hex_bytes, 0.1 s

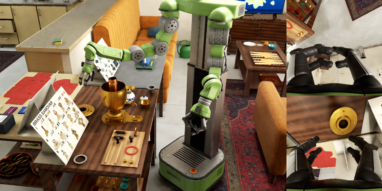R -406 894 1806, -25 96 8, -33 0 -94, 75, tips 19 -46 147, 18 45 147, -18 45 147, -18 -45 147. L 223 861 1158, -36 85 -38, 72 0 -69, 0, tips 0 0 147, 18 -11 108, -18 -11 109, -18 11 109. Base. Camera 1111, -1 49 87, 100 2 0

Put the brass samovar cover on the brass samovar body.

7B074181980580883E6618008008008008008008008008008008008008037F77F77FA7FA802FFF80080080080080080080080080080080080080A80883C
